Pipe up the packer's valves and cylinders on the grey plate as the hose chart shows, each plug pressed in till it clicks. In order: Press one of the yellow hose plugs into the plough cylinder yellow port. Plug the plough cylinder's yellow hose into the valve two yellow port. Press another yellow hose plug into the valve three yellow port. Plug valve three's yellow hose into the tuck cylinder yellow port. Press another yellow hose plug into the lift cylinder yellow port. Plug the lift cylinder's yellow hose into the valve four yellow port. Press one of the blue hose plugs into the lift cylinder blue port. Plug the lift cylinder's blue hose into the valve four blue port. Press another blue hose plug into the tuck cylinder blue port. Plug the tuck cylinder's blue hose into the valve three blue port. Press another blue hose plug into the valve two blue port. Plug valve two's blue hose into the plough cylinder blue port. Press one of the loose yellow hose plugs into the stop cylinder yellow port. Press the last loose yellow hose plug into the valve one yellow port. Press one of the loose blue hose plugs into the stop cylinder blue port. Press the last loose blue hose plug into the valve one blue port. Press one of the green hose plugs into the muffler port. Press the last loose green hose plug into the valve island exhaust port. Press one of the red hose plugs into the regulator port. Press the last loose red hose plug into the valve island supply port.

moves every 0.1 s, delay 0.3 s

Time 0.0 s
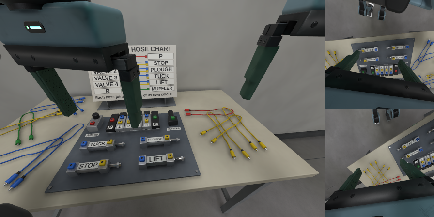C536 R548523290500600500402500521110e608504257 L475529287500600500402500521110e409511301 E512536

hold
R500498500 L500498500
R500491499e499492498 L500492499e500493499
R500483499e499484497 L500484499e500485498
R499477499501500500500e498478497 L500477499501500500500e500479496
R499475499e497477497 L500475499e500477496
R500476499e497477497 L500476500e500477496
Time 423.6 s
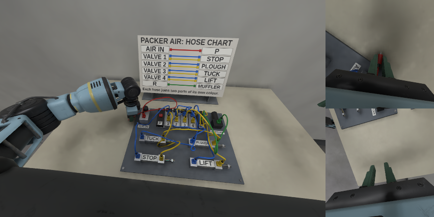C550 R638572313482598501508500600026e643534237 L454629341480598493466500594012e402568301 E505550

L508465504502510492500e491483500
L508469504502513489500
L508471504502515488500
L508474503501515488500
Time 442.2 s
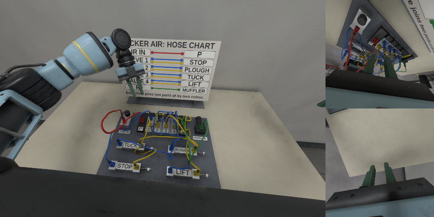C550 R638573313482598501508500600026e643535238 L470586345527586458588495547025e408549308 E505550

L459493495496482495500
L460492495496482496500
L460492495496483496500
L459493496497483496500
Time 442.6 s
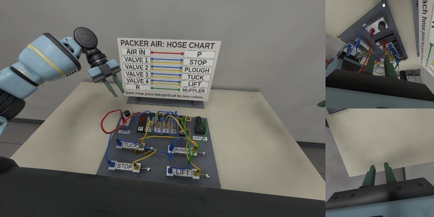C550 R638573313482598501508501600026e643535237 L450582342544582463571493570025e388550297 E505550

L457492497497482496500
L456492496496482495500e475494468
L455492496496482495500
L453491496496482496500
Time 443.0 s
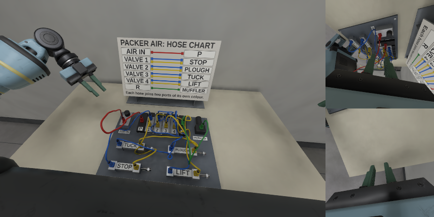C550 R638572313482598501508500600026e643534237 L432578340558577473549493587025e374550284 E505550

L450491496496483496500
L449491496497484496500
L453493496498487497500
L459494496498490498500
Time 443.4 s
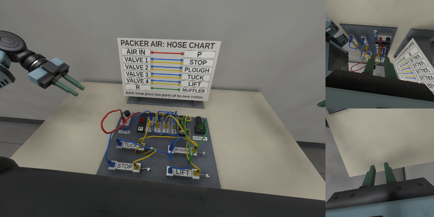C550 R638573313482598501508500600026e643535238 L410574338570570488520497598025e362548267 E505550

L468495497498494499500
L474496497499497499500
L482497498
L488498498
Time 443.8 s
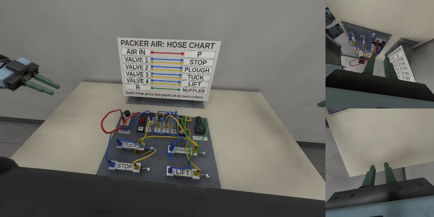C550 R638573313482598501508500600026e643535238 L392572337574567499502499600025e360547262 E505550

L494499499
hold
hold
hold
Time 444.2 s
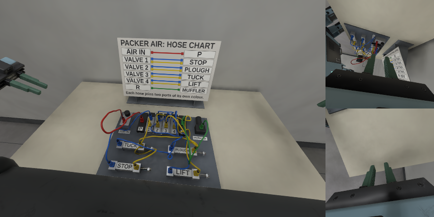C550 R638573313482598501508500600026e643535238 L383570335575566500500500600025e359546261 E505550

hold
hold
hold
hold
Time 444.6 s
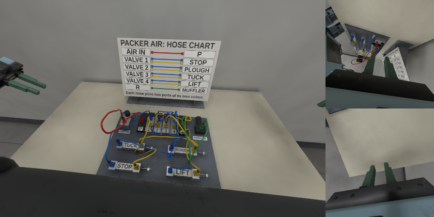C550 R638573313482598501508500600026e643535238 L382570335575567500500500600025e359546261 E505550

hold
hold
hold
hold
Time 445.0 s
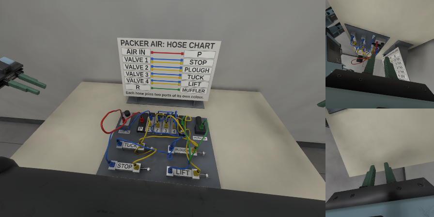C550 R638573313482598501508500600026e643535238 L382570335575567500500500600025e359546261 E505550

done
